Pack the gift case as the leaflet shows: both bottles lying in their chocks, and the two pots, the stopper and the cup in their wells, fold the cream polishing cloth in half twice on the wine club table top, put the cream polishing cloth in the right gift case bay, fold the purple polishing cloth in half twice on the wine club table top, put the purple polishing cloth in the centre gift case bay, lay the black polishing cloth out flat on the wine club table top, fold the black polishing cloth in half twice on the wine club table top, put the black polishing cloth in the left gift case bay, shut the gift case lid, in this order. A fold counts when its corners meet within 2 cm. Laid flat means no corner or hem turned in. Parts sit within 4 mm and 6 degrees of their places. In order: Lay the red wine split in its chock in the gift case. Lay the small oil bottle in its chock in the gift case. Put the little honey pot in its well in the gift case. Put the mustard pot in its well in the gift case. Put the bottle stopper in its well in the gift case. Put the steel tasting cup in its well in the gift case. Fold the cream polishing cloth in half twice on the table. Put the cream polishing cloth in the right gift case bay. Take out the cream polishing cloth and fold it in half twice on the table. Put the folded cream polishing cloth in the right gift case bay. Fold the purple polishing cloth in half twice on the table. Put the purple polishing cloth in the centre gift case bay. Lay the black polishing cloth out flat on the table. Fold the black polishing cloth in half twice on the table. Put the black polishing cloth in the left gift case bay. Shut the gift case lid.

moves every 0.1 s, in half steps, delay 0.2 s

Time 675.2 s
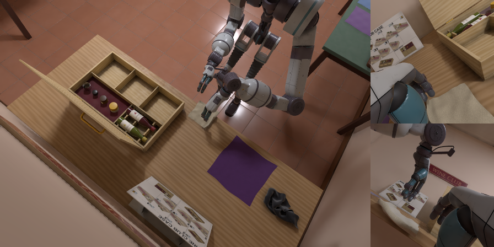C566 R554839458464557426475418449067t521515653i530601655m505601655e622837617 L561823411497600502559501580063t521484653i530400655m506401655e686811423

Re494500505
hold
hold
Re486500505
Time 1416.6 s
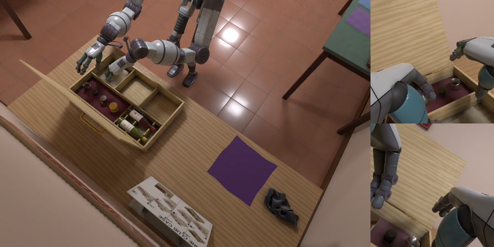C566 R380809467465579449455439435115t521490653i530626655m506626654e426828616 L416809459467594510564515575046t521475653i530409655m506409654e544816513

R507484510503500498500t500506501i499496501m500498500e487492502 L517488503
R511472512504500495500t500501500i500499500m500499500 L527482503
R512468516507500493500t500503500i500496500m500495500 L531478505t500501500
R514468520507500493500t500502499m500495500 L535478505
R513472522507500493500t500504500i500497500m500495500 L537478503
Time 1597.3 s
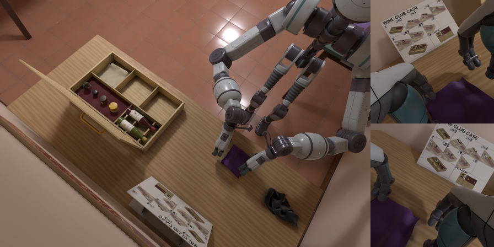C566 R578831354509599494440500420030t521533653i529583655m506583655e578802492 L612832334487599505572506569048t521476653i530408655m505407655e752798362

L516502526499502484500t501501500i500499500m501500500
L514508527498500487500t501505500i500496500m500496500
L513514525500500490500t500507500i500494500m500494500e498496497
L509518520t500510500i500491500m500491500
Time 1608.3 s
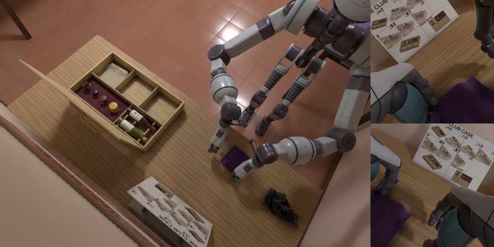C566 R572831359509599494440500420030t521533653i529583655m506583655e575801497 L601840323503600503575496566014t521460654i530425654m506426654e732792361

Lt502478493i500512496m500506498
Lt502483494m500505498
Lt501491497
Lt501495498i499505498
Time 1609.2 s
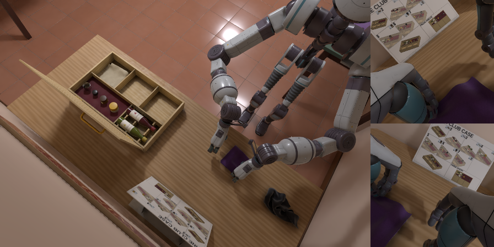C566 R572831359509599494440500420030t521533653i529583655m506583655e575801497 L600840322503600503575496566000t522445650i529432653m506431653e732792361

Lt500504502i500498501
Li500497501
Li500498501
L500502500t500503501m500499501
L499498498
L499494498
L499490498
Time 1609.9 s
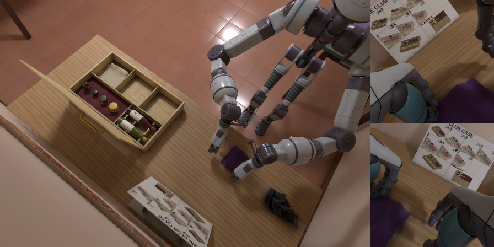C566 R572831359509599494440500420030t521533653i529583655m506583655e575801497 L600840322503600503575496566000t521449652i529430654m506430653e732792361

L500488500i500499500
Lt500505500i500498500m500498500
L500500500
hold
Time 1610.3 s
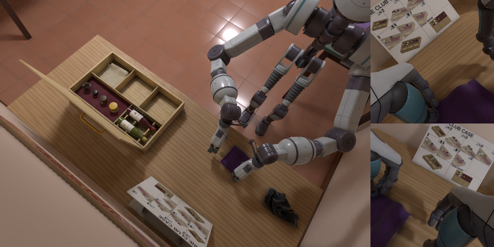C566 R572831359509599494440500420030t521533653i529583655m506583655e575801497 L600838322503600503575496566002t521452653i530429654m506429654e732791361

Lt500502501
hold
hold
L500498500m500499500
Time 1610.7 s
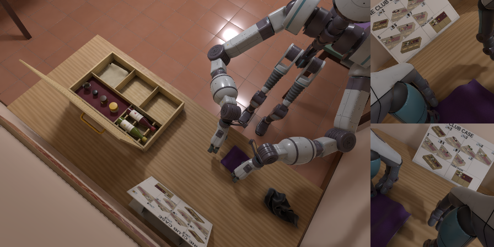C566 R572831359509599494440500420030t521533653i529583655m506583655e575801497 L600838322503600503575496566009t521457653i530428654m506428654e732791361

L500492500t500501500i500499501
L500486500i500498501m500498501
L502480499t500504499i500496500m500496500
L505476497500498500500t500501500i500499500m500499500
L510474493t500504500i500497500m500497500
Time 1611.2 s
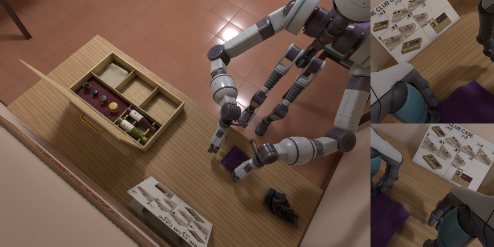C566 R572831359509599494440500420030t521533653i529583655m506583655e575801497 L600837322503600503575496566011t521457654i530426655m506427654e732791360

L512476489498496501500t500502500m500499500
L514478488498496501500t501505500i500495500m500495500
L513478491498496501500t501501500i500499500m500499500
L516478491498496501500t500503500i500497500m500496500
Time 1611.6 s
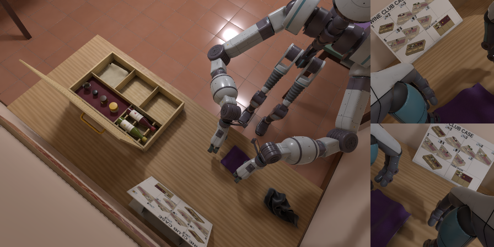C566 R572831359509599494440500420030t521533653i529583655m506583655e575801497 L602831321502600502574497567017t521461653i530423655m506423654e733789359

L516478491498496501500t500501500i500499500m500499500
L515478490498496501500t500505500i500495500m500495500
L515478490498496501500t500501500i500499500m500499500
L511482492498496501500t500504500i500496500m500496500
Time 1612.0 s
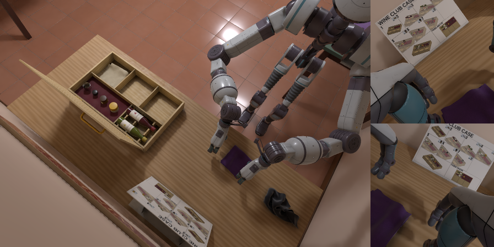C566 R572831359509599494440500420030t521533653i529583655m506583655e575801497 L605827319501600501572499569023t521463653i530420655m506420654e736789358

L507488495t500506500i500494500m500495500
L503496498t500509500i500491500m500491500
hold
Lm500496500
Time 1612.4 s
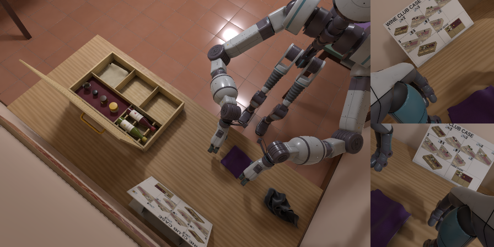C566 R572831359509599494440500420030t521533653i529583655m506583655e575801497 L607823317500600500570500571031t521468653i530416655m506416654e738788357

hold
Rt500499500i500501500m500501500 L502500499
R505498497 L510498500498498501500t500501500i500499500m500499500
R510496493501502502500 L522496500
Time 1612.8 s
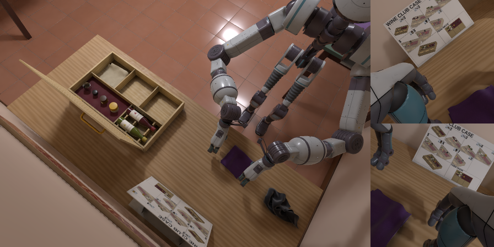C566 R572831359509599494440500420030t521533653i529583655m506583655e575801497 L607823317500600500570500571045t521474653i530409655m506409654e738788357

R518494490504502502500t500499500i500502500m500502500 L534494496498498504500t500502500i500498500m500498500e540500494
R522494487505504504500i500501500m500501500 L541492493496500505500i500499500m500499500e550498494
R524494486505504504500t500498500i500503500m500502500 L545492495496500505500t500503500i500498500m500498500e554502497
R522494487505504504500t500499500i500501500m500501500 L544492496496498505500t500502500i500499500m500499500e550504499
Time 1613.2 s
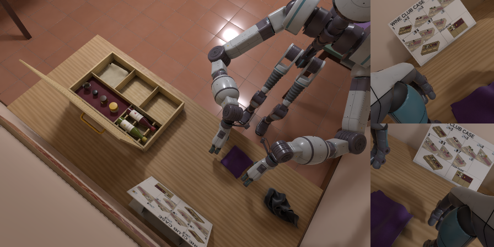C566 R574830357508600495439501420032t521532653i529584655m506585655e576801495 L612822316498600498569503572047t521475653i530408655m506408654e742788357

R524496488505502504500t500497500i500503500m500503500 L544492496496498505500t500503500i500497500m500497500
R522494487505502504500t500499500i501500500m500501500 L544492493495498503500t500501500i500499500m500499500
R522494487504502502500t500497500i500503500m500503500 L546492492495498503500t500503500i500497500m500497500
R524494486504504502500t501499500i500501500m500501500 L544494493496498505500t501501500i500499500m500499500
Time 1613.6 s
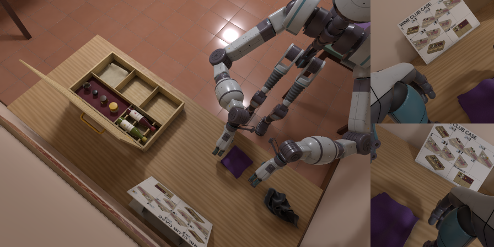C566 R579829355505600498437502422037t521530653i530587655m506587655e577801489 L621820315495600495569508572052t521478653i530406655m506406655e753789356

R522496487505504504500t501496500i500503500m500503500 L545494498496498505500t501503500i500497500m500497500
R522494487505504504500t500499500i500501500m500500499 L546492500496498505500t500501500i500499500m500499500
R524498486t500497500i500503500m500503500 L547494504497500507500t500503500i500497500m500497500
R524502486501504502500t500499500i500501500m500501500 L547498508499500513500t500501500i500499500m500499500
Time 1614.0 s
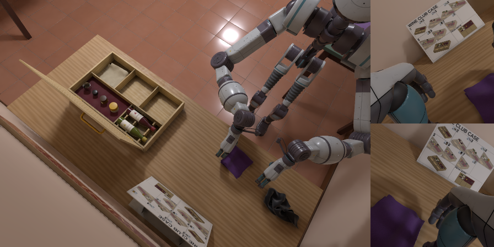C566 R583828352503600501436503424041t522527653i530589655m506589655e580801484 L630819314491599491567512573056t522480653i530404655m506403655e764789357

R526506484501504502500t500497500i500503500m500503500 L551500511498500518500t500503500i500497500m500497500e580502517
R527506483500504503500t500499500i500501500m500501500 L554502514499502520500t500501500i500499500m500499500
R529504482t500497500i500502500m500503500 L553502517499502523500t500504500i500497500m500497500
R531506481498504501500t500499500m500501500 L553502519499502523500t500502500i500499500m500499500
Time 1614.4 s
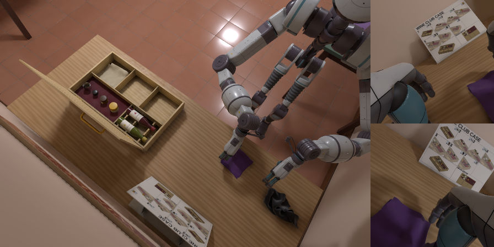C566 R588829349502600502433503425045t521525653i530591655m506591654e582801479 L640818316482598489565520573061t521482653i530401655m506401655e778790360

R529506482t500497500i500502500m500503500e514502478 L553502519499502523500t500503500i500497500m500497500
R526508482498504501500t500499500i500501500m500501500e514500478 L553502519500502522500t500501500i500499500m500499500
R526506482500504503500t500497500i500502500m500502500 L553504519502502523500t500503500i500497500m500498500
R497498502500498500500 L499498498500500500500
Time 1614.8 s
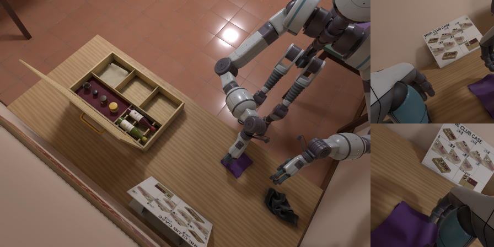C566 R594830345501600501432502427050t521523653i530593655m506593654e586803474 L650818320466593489562531572066t521485653i530399655m505399655e796790366

R487492509
Lm500499500
hold
L502500499
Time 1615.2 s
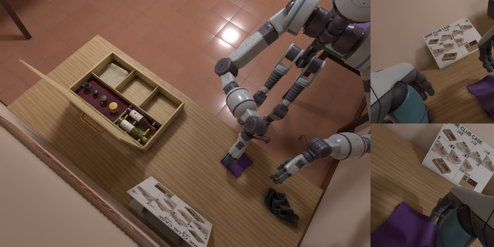C566 R594830345501600501432501427053t521521653i530594655m506595654e586803474 L650818320466593489562531571070t521487653i530397655m505398655e798790367

R505504497i500501500m500501500
R530522479t500498500i500503500m500503500 L502500499
R554542462
R557550463
R539544473
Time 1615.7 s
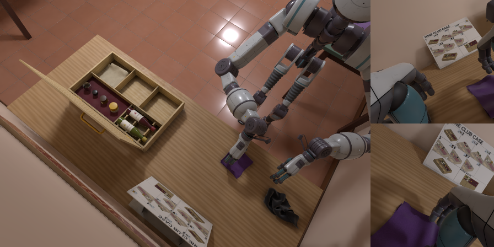C566 R596831344501600501432501427054t521521653i530595655m506596655e587803473 L650818320466593489563531572070t521487653i530397655m505397655e798790367

R521530485
R508516494
hold
hold
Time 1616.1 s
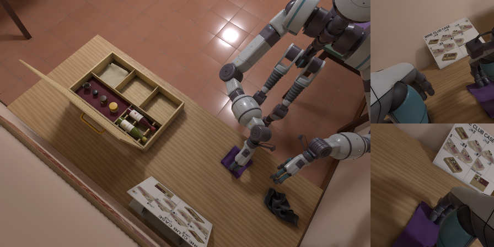C566 R604839338501600501432501427057t521519653i530597655m505597654e594807467 L650818320466593489563531572070t521487653i530397655m505397655e798790367

R503506500
hold
R503504500t501499500
hold
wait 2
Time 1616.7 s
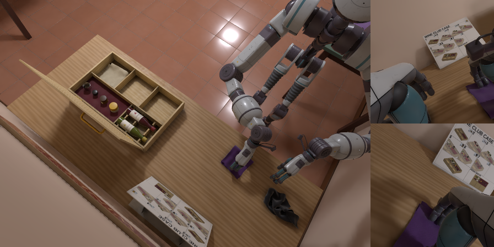C566 R605839338501600500432500427058t521519653i530597655m505597654e594807468 L650818320466593489563531572070t521487653i530397655m505397655e798790367

Ri501500500m501500501
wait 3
R503504500500500500500
R503504500498500501500
hold
R502502499500496500500
R503504498502492499500i499500500m500500499
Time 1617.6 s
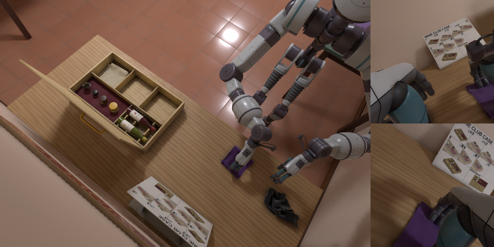C566 R605839338500600499432499427058t522519653i530597655m506597655e594807468 L650818320466593489563531572070t521487653i530397655m505397655e798790367

R505504497502486499500
R507502495499480498500t499500500
R507502495499474498500
R508504494500472500500
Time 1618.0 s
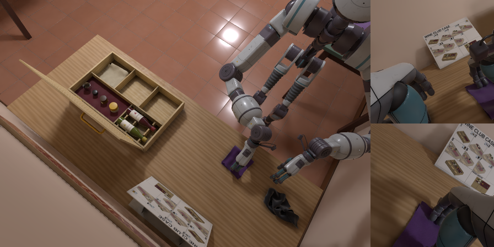C566 R605840338500600500436500424058t522519653i530597655m506597654e594807468 L650818320466593489563531572070t521487653i530397655m505397655e798790367

R508504494500470500500
R509504496499470498500
R508504497499470498500i501500500
R509504499500470500500
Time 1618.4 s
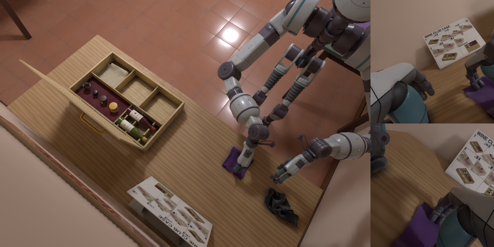C566 R607840336500600499451499413058t521519653i529597655m506597654e591805470 L650818320466593489563531572070t521487653i530397655m505397655e798790367

R509504499500470500500
R510504500500468497500t500499500
R510504500500468497500
R511504502499470498500
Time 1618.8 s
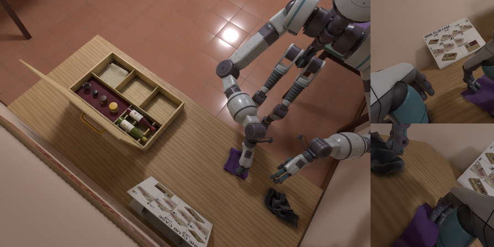C566 R609840336500600499470499404058t521519653i530597655m506597654e588803472 L650818320466593489563531572070t521487653i530397655m505397655e798790367

R512504504500470500500m499500501
R511504505500470500500
R511504505499470498500
R511504505500470497500
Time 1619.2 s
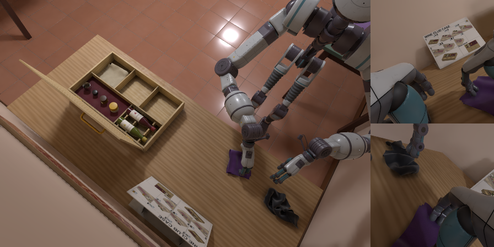C566 R611840336500600500492500400058t521519653i530597655m506597654e585801473 L650818320466593489563531572070t521487653i530397655m505397655e798790367

R511504505500468497500
R510504508502468499500t501499500
R511504509500470500500m501501500
R511504509500470500500
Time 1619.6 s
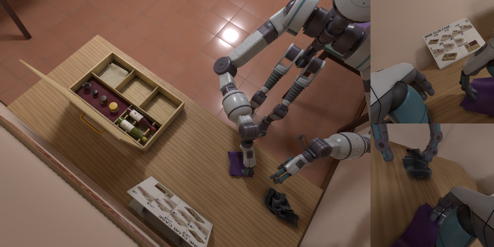C566 R613840337501600499513499401058t521519653i530597655m505597655e583799473 L650818320466593489563531572070t521487653i530397655m505397655e798790367

R511504509500470497500
R510504510500470497500
R511504512502470499500i499500500
R511504512502468499500t500498500
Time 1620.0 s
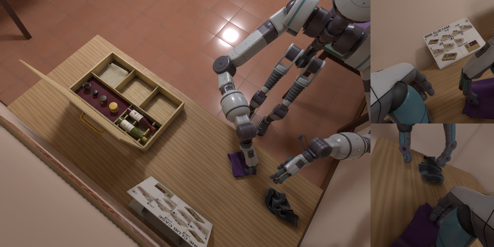C566 R615840339501600499534499406058t522519653i530597655m506597654e582797473 L650818320466593489563531572070t521487653i530397655m505397655e798790367

R511504512502468499500
R512504514502470499500
R512504514500470500500
R510504515502470499500
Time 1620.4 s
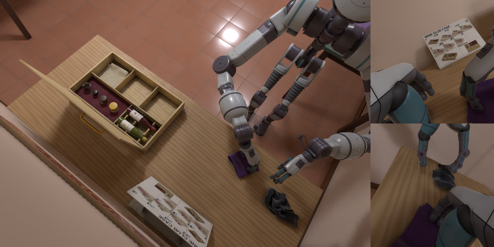C566 R617840341501600500553499415058t521519653i529597655m506597654e581795472 L650818320466593489563531572070t521487653i530397655m505397655e798790367

R510504515502470499500i501500500
R511504516502470499500
R511504516502470499500
R510504518502468499500m499500500
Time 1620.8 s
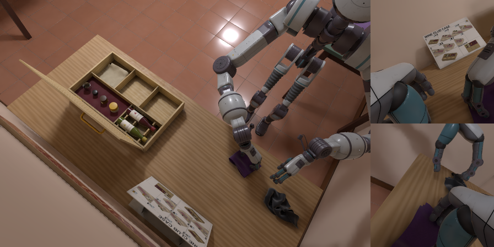C566 R619840344501600500570499428059t521518653i529597655m506597654e581794470 L650818320466593489563531572070t521487653i530397655m505397655e798790367

R509504516502476499500
R510504515500488500500
R509504516
R510504518
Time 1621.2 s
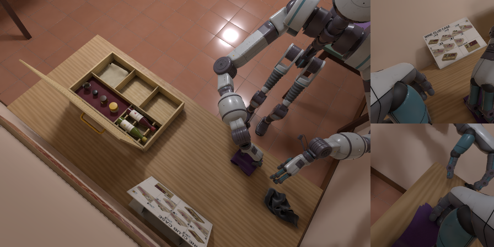C566 R621840347502600500583499444059t521518653i530597655m505597654e582794469 L650818320466593489563531572070t521487653i530397655m505397655e798790367

R511504519t501500501m501501500
R512504521
R512504524t502500501
R513504525t502500500
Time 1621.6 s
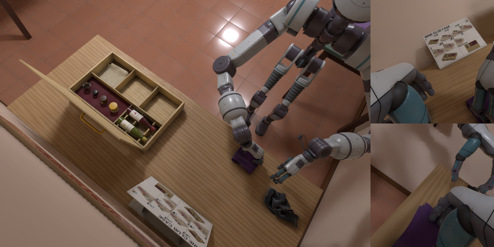C566 R623840350501600500583499445059t521518653i530597655m505597654e581795471 L650818320466593489563531572070t521487653i530397655m505397655e798790367

R513504525t502500500
R512504524m500499500
R510504522t502500500
R511504519
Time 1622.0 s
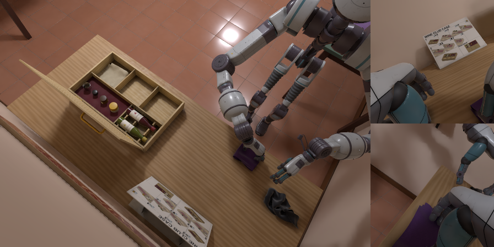C566 R625840355501600500583499445059t521518653i530597655m506598654e580796475 L650818320466593489563531572070t521487653i530397655m505397655e798790367

R510504518
R509504516t502500500
R508504514
R506504513t502500500i499500500
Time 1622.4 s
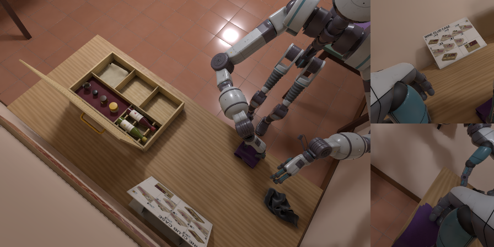C566 R627840359501600500583499445058t521519653i530597655m506597654e579797478 L650818320466593489563531572070t521487653i530397655m505397655e798790367

hold
R502504503
hold
Rm499501501
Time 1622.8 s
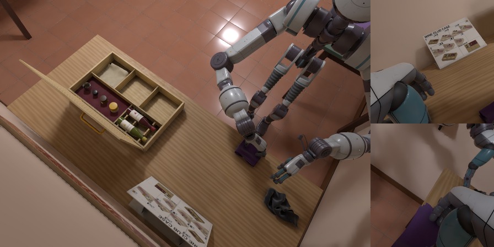C566 R628840361501600500583499445058t521519653i529597654m506597654e578797480 L650818320466593489563531572070t521487653i530397655m505397655e798790367

Ri501500501
hold
R501504502502502499500
R500504500502504499500
R500504500500506500500
R499504498500506500500i500500499m500501500
R499504498500508500500
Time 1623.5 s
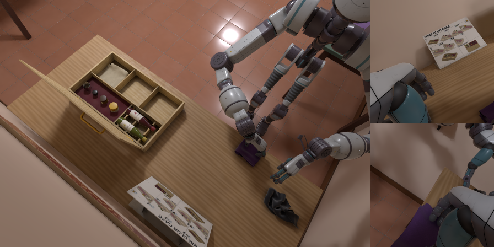C566 R628839361502600500583499444058t522519653i530597655m505597655e578797480 L650818320466593489563531572070t521487653i530397655m505397655e798790367

R499504498500508500500m501500500
R499504498500508500500
R500504497500508500500t501500500
R499504498500508500500t500501500
